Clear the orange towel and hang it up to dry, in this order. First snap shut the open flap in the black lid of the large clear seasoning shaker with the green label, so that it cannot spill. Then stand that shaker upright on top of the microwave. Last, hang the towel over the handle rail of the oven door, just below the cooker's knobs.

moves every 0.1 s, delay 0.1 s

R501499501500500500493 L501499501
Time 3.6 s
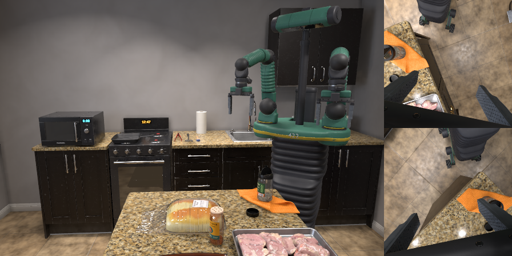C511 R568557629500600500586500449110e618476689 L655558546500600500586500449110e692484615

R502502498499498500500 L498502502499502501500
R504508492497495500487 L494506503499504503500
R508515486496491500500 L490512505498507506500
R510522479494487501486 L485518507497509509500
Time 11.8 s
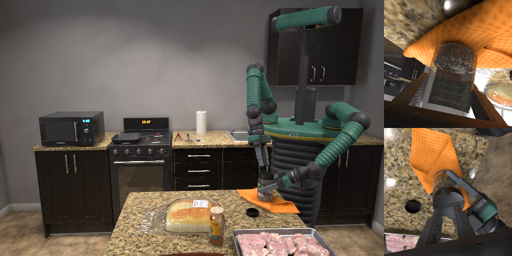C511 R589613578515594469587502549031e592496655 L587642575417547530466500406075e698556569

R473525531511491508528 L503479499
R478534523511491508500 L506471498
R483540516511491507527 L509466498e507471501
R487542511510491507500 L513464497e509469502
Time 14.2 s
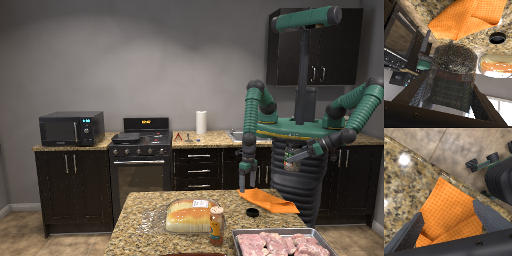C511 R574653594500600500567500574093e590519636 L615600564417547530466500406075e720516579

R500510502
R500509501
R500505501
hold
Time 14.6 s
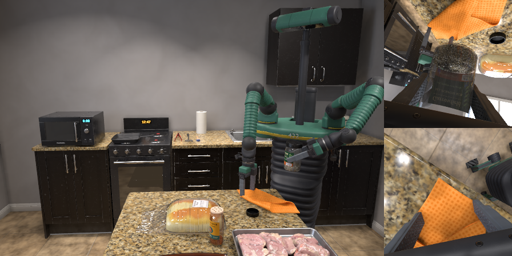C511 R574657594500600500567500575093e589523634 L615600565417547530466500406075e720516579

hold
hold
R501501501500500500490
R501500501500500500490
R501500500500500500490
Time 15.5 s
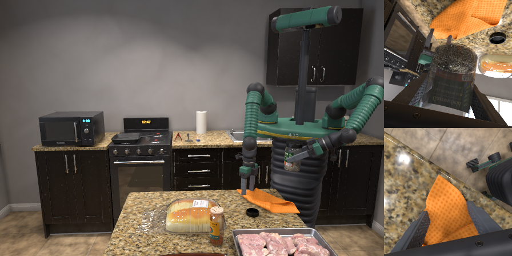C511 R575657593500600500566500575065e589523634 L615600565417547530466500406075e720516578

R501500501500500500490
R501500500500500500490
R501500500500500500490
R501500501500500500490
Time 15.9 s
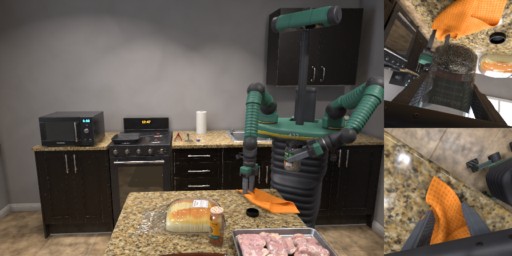C511 R575657593500600500566500575045e590523633 L615600565417547530466500406075e720516578

R501500501500500499490
R501500501500500499490
R501500501500500500490
R501500500500500500490
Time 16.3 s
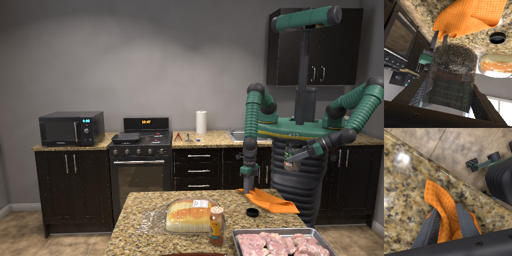C511 R576657593500600500566500575025e589523633 L615600565417547530466500406075e720516578

R501500500500500500490
R501500501500500500490
R501499502500500500493
R500499502500500500494
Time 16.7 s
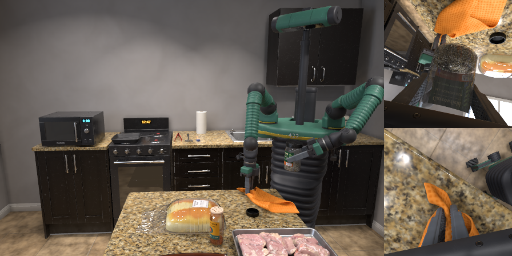C511 R576657592500600500566500575008e590523633 L615600565417547530466500406075e720516578

R500499501
hold
hold
R502488500 L507493498500498500500
R504477498 L516488494500496500500
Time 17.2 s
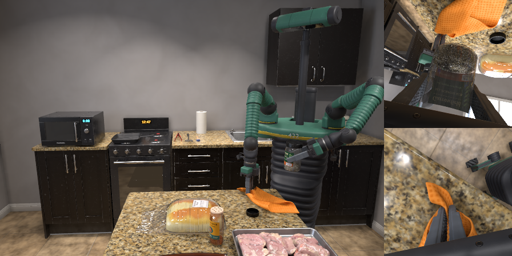C511 R576657592500600500567500575007e590523633 L615600564417547530466500406075e720516578

R506467497 L525482491500494500500
R508462496 L530479489500493501500
R507461496500501500500 L532477488500493501500
R505461497500503500500 L532477487500493500500
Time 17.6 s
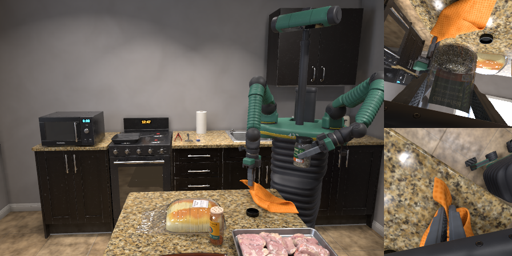C511 R579643590500600500567500575007e593514636 L626593559414547521476500403074e727510584

R503460498500508499500 L532477486500492500500
R503458499500514499500 L531477486500492500500
R502456500500517500500 L531477486500492500500e509484520
R502455500500518500500 L532477487500492501500e507484520
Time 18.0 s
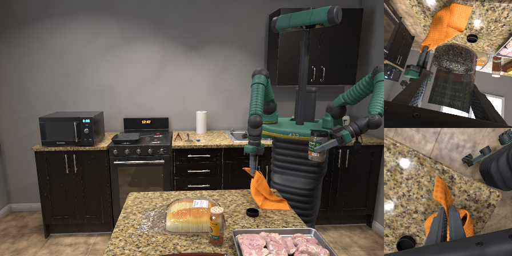C511 R581626589500600500577500564007e597504642 L640584553413547511487500401074e735502593

R501454500500518500500 L532477487500492501500
R500455501501518500500 L532477486500493500500
R498456505501518499500 L532478486500493500500
R497458507500518499500 L531478486500492500500
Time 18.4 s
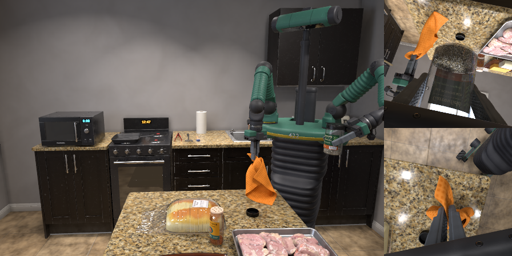C511 R581607589499600500591501541006e603495649 L655574546412547501499500400074e738495603

R495460511500518500500 L530478487500492500500
R493461515500518500500 L528479489499493500500
R491463519500518500500 L522483492499495500500
R489466522501518499500 L515488494500496500500
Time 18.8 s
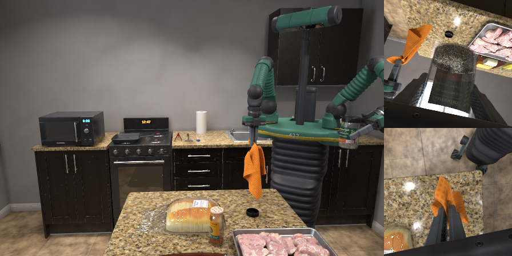C511 R579590593499600499599501515006e607488657 L667566540412547491511500401075e739490610

R487468524501518499500 L507493498
R485469527501518500500 L502497500
R484471530500518500500
R483472533500518500500
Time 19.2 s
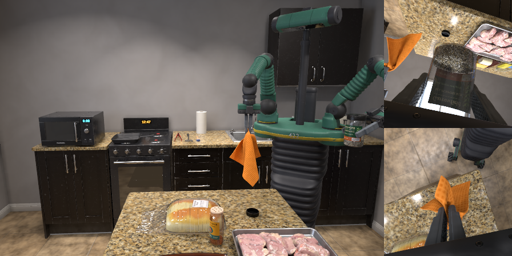C511 R573576603500600500599500488006e610482667 L670564538413547489513500401075e739489612

R482472534501517500500
R482472534501517499500
R483474531500517499500
R485477528500515500500
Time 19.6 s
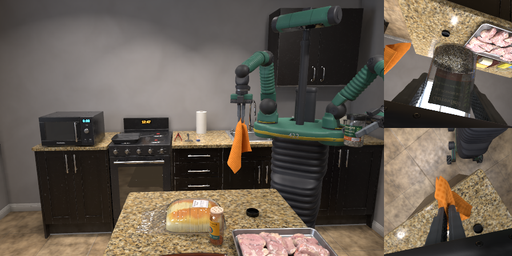C511 R566564617500600499593500463006e612479677 L670564539413547489513500401075e739490612

R489482522501511500500
R493487515501508500500
R496493509
hold
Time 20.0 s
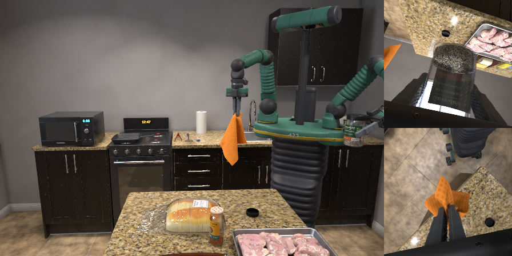C511 R562558625500600500586500449006e614477682 L670564539413547489513500401075e739490612

hold
hold
hold
hold
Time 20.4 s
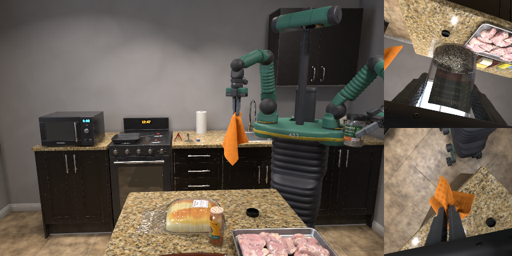C511 R562558625500600500586500449006e614477682 L670564538413547489513500401075e739490612

L499497503
hold
R499499502500501500500
hold
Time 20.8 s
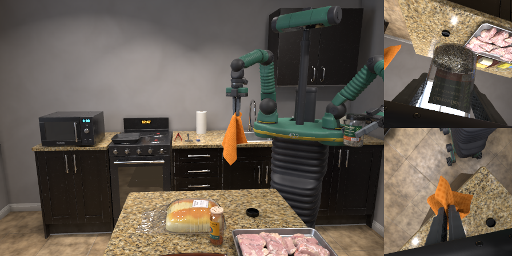C511 R562558625500600500586500449006e614477682 L670564539413547489513500401075e739489612

hold
hold
hold
L500498502
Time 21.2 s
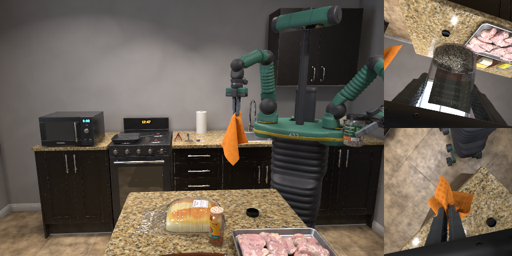C511 R562558625500600500586500449006e614477682 L670564539413547489513500401075e739489612

hold
hold
hold
hold
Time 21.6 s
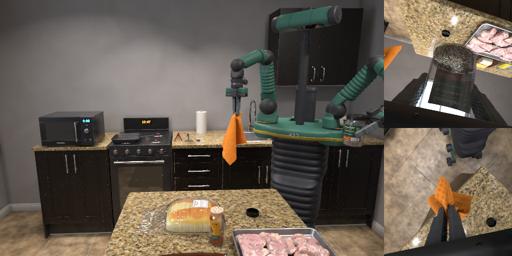C511 R562558625500600500586500449006e614477682 L670564539413547489513500401075e739489612

B499495495
B497485483
B494473470
B491462459
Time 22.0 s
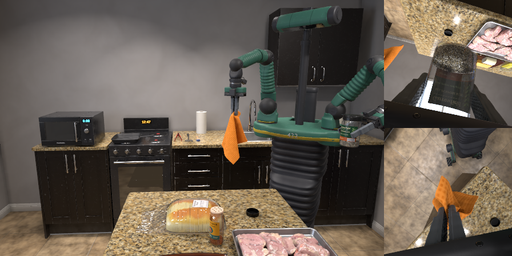C511 R559557630499600501584501446006e612477686 L664565540412546492509501400075e735489613

B489453448
B487446440
B485442435
B484440432
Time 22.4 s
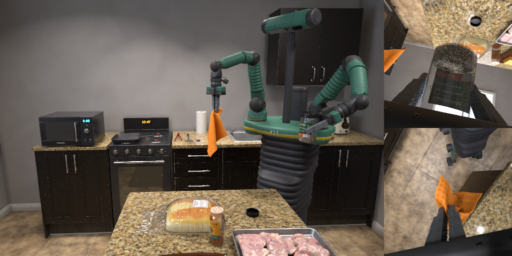C511 R533558669500600500574500433006e598477710 L622564562412547507492500400075e708488620

B484441432
B485444435
B486449441
B489456450
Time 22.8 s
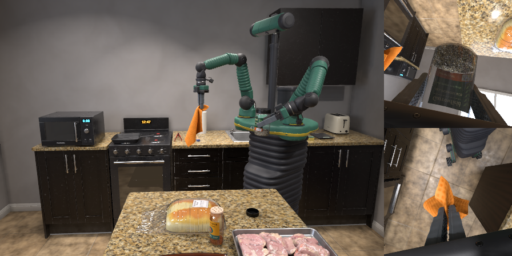C511 R515558718500600500559500419006e587477745 L580564596415548524472500404075e676489633

B492466461
B495477474
B497488487
B502497493
